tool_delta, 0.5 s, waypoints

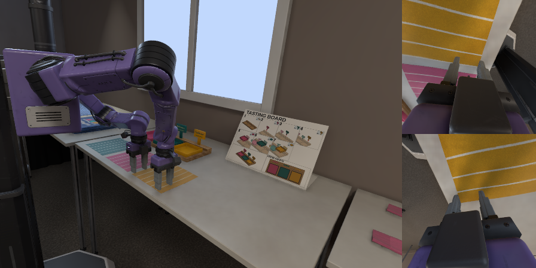R -112 449 778, 0 100 0, 67 0 74, 45. L -239 447 895, 0 100 0, -67 0 -74, 43. Base. Camera 473, 2 29 96, 100 -8 0

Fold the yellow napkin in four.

R499499509 L503500515 B500500500
